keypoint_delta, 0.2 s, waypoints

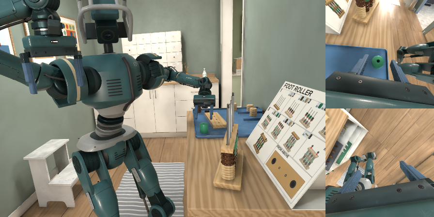R -276 62 563, 0 100 0, -67 0 -74, 110. L 184 323 1050, -19 68 -71, -97 0 26, 62. Base. Camera 408, -2 25 97, 100 7 0

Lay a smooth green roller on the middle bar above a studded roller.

L499512498496500501505500499
